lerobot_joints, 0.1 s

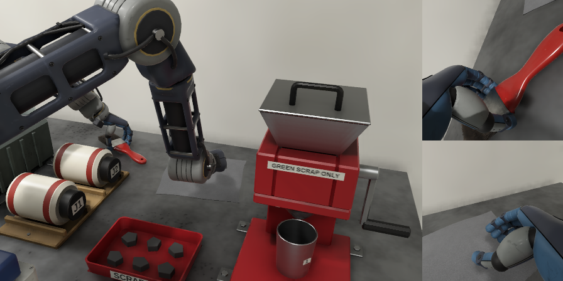R joints 34 62 8 103 -34 -45 67, 791 -318 79, 57 55 -62, 71 -71 2, 35, tips 12 15 104, 18 63 106, 3 63 105, -10 63 102. L joints -15 80 -22 50 -109 -30 110, 914 1 20, -1 1 -100, -86 50 1, 45, tips 13 -8 105, 17 -66 105, 3 -66 105, -11 -66 102. Torso joints 665. Camera -31 -596 580, 85 27 -45, 30 -95 1
{"right_j1.pos": 34.3, "right_j2.pos": 62.2, "right_j3.pos": 7.9, "right_j4.pos": 102.6, "right_j5.pos": -34.2, "right_j6.pos": -44.7, "right_j7.pos": 66.9, "right_grip.pos": 43, "right_thumb_x.pos": 12.5, "right_thumb_y.pos": 15.5, "right_thumb_z.pos": 104.3, "right_index_x.pos": 17.6, "right_index_y.pos": 62.9, "right_index_z.pos": 105.5, "right_middle_x.pos": 3.3, "right_middle_y.pos": 62.9, "right_middle_z.pos": 104.8, "right_ring_x.pos": -10.1, "right_ring_y.pos": 63.4, "right_ring_z.pos": 102.1, "left_j1.pos": -15.3, "left_j2.pos": 80.0, "left_j3.pos": -22.1, "left_j4.pos": 50.5, "left_j5.pos": -109.0, "left_j6.pos": -30.2, "left_j7.pos": 109.9, "left_grip.pos": 56, "left_thumb_x.pos": 12.8, "left_thumb_y.pos": -8.4, "left_thumb_z.pos": 104.7, "left_index_x.pos": 16.8, "left_index_y.pos": -65.9, "left_index_z.pos": 105.1, "left_middle_x.pos": 3.1, "left_middle_y.pos": -65.8, "left_middle_z.pos": 105.2, "left_ring_x.pos": -10.8, "left_ring_y.pos": -65.8, "left_ring_z.pos": 101.9, "t1.pos": 665.0}

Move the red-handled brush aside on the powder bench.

{"right_j1.pos": 33.8, "right_j2.pos": 61.9, "right_j3.pos": 6.9, "right_j4.pos": 100.3, "right_j5.pos": -41.7, "right_j6.pos": -40.4, "right_j7.pos": 66.2, "right_grip.pos": 43, "right_thumb_x.pos": 13.1, "right_thumb_y.pos": 15.1, "right_thumb_z.pos": 103.9, "right_index_x.pos": 17.4, "right_index_y.pos": 62.7, "right_index_z.pos": 105.1, "right_middle_x.pos": 3.3, "right_middle_y.pos": 63.1, "right_middle_z.pos": 104.9, "right_ring_x.pos": -10.1, "right_ring_y.pos": 63.2, "right_ring_z.pos": 102.1, "left_j1.pos": -15.0, "left_j2.pos": 81.0, "left_j3.pos": -21.9, "left_j4.pos": 49.7, "left_j5.pos": -108.7, "left_j6.pos": -29.9, "left_j7.pos": 109.6, "left_grip.pos": 37, "left_thumb_x.pos": 12.8, "left_thumb_y.pos": -39.4, "left_thumb_z.pos": 97.7, "left_index_x.pos": 16.7, "left_index_y.pos": -47.7, "left_index_z.pos": 101.2, "left_middle_x.pos": 3.3, "left_middle_y.pos": -54.8, "left_middle_z.pos": 102.0, "left_ring_x.pos": -10.5, "left_ring_y.pos": -61.9, "left_ring_z.pos": 101.3, "t1.pos": 665.0}
